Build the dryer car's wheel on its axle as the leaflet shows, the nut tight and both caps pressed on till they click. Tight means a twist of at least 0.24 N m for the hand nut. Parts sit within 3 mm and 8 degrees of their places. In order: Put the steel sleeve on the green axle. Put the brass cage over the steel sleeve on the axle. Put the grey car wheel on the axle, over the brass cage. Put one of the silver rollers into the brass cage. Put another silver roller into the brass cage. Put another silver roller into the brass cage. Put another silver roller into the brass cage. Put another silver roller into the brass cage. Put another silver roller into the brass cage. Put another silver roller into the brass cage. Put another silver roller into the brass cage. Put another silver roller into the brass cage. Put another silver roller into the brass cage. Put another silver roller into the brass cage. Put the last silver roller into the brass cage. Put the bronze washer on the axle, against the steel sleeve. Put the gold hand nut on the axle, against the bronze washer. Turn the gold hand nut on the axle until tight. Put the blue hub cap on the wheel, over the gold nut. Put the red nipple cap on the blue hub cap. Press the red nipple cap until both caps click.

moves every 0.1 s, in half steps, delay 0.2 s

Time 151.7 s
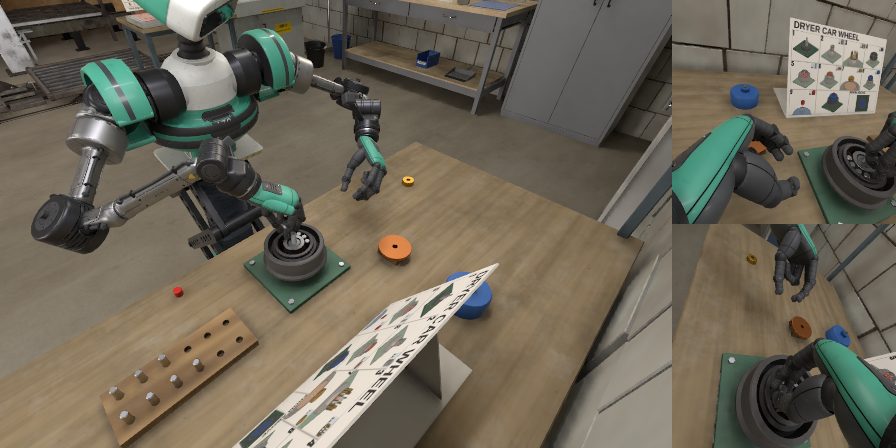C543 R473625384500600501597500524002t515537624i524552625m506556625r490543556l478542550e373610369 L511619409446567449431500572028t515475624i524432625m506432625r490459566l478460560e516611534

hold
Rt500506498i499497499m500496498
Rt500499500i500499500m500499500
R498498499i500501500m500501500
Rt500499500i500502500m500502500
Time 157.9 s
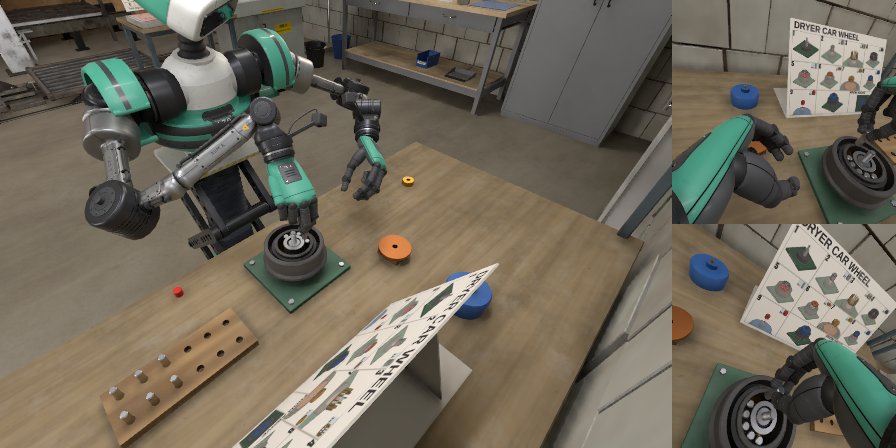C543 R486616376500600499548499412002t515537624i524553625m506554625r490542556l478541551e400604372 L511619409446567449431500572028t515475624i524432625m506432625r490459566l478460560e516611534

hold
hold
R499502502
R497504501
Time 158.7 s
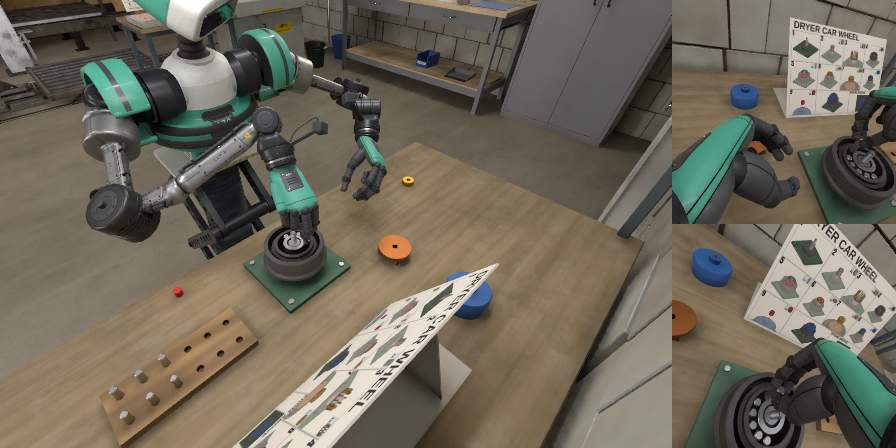C543 R485619376500600500549500413002t515536624i524553625m506554625r490543556l478542551e399605372 L511619409446567449431500572028t515475624i524432625m506432625r490459566l478460560e516611534

R500512500
R502516501
R499522502
R499524502
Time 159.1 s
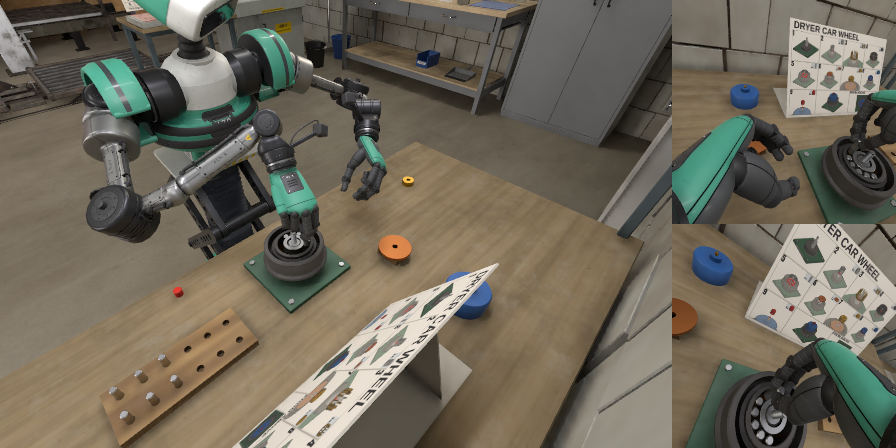C543 R486621376500600500549500413002t515536624i524553625m506554625r490543556l478542551e398606372 L511619409446567449431500572028t515475624i524432625m506432625r490459566l478460560e516611534

R497518501
R500506500
Rt499508498
hold
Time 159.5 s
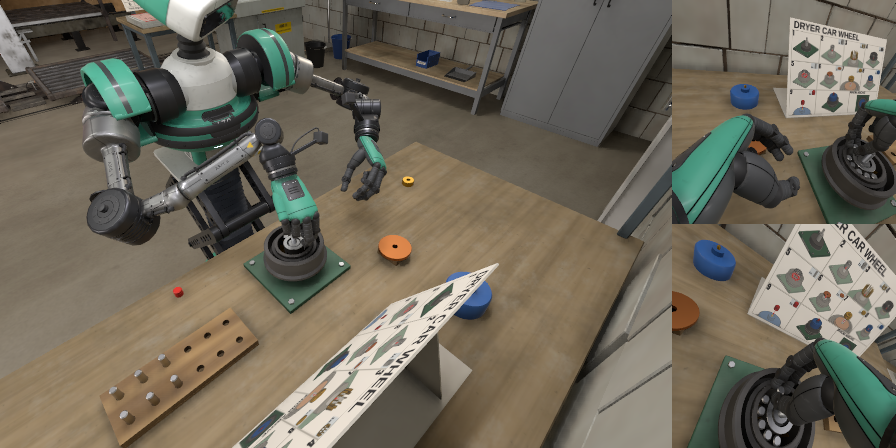C543 R485625376500600500549500413002t515536624i524553625m506554625r490543556l478542551e397608373 L511619409446567449431500572028t515475624i524432625m506432625r490459566l478460560e516611534

hold
Rt500504499i499498500m500497499
R500496500t500500499i500501500m500499500
Rt500499500m500501500
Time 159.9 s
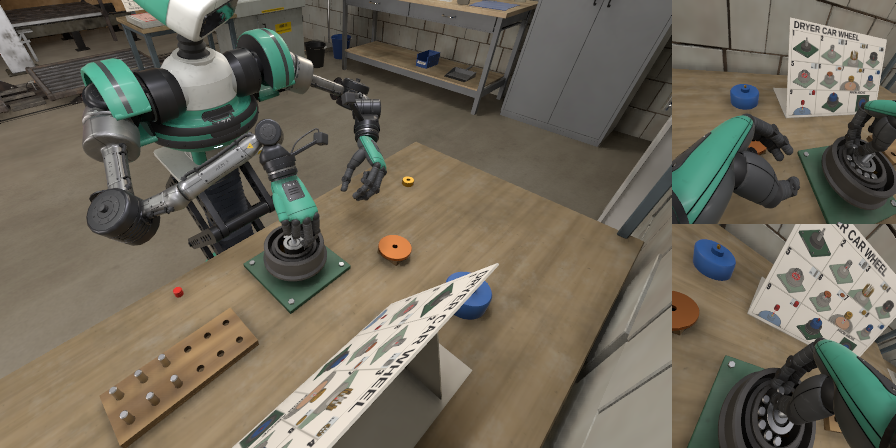C543 R486625376500600500549500413003t515536624i524553625m506554626r490543556l478542551e397608373 L511619409446567449431500572028t515475624i524432625m506432625r490459566l478460560e516611534

Rt500499500i500502500m500502500
Rt500498500i500503500m500503500
R498498499t500497500i500503500m500503500
R498486499t500492500i500511500m500510499r500499504l501498502
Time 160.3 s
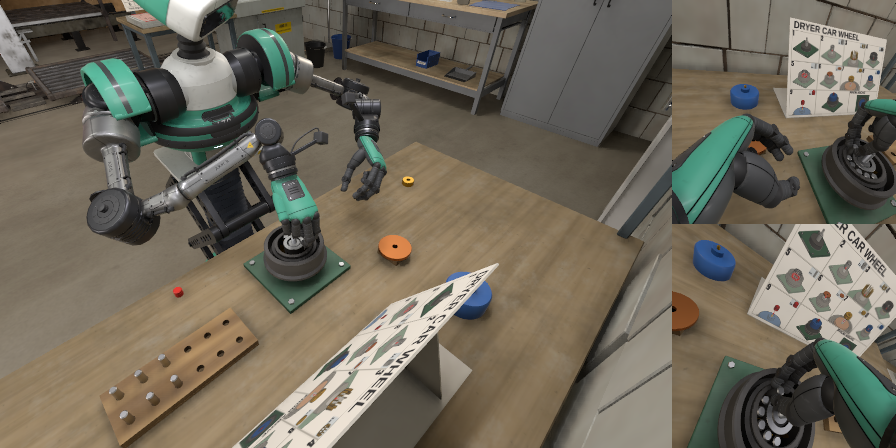C543 R486625376500600500549500413007t515534624i524555625m506556626r490543556l478542551e398608373 L511619409446567449431500572028t515475624i524432625m506432625r490459566l478460560e516611534

R498472499t500491500i500512500m500511499r500499503l500499503
R495452494t500495500r500498507l501498505
R484442484t500498500r500499504l500499503
R456462459500490500500e453482477
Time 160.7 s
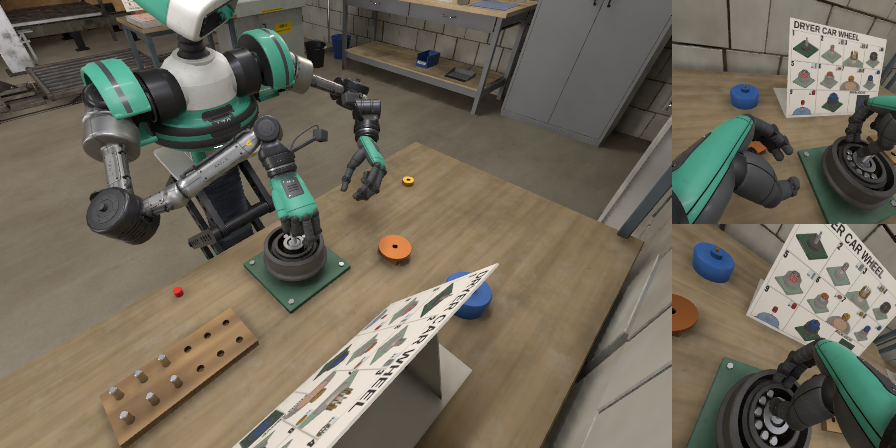C543 R485621376500600500549499413025t515526624i524566625m506566625r490542559l478541553e398606372 L511619409446567449431500572028t515475624i524432625m506432625r490459566l478460560e516611534

R429494434502482501500r500500502l500500502e403496469
R407516414502478501500r500500502
R400520410500476500500m501500500r500500502
R398520409500476500500r500500502l501500502
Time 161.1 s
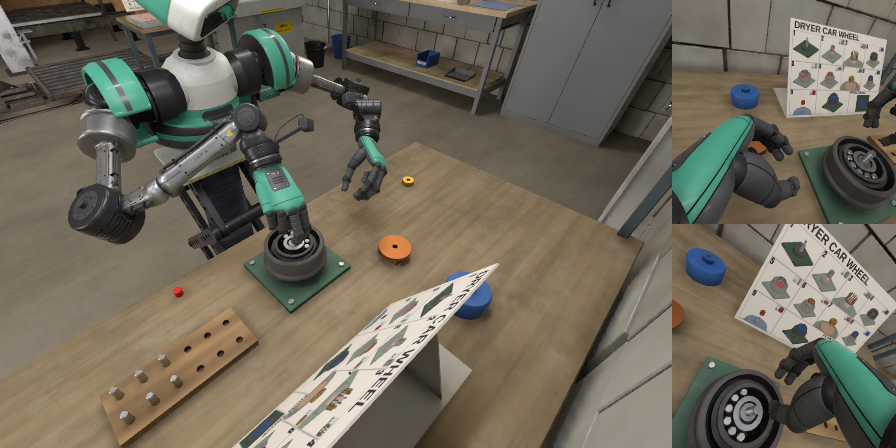C543 R476616366500600500555500417028t515525624i524568625m506569625r490541563l478540557e383604367 L511619409446567449431500572028t515475624i524432625m506432625r490459566l478460560e516611534

R400520412500476500500r500500502
R402520411500476500500
R405522409500476500500l500499501e380462521
R402522404500476500500
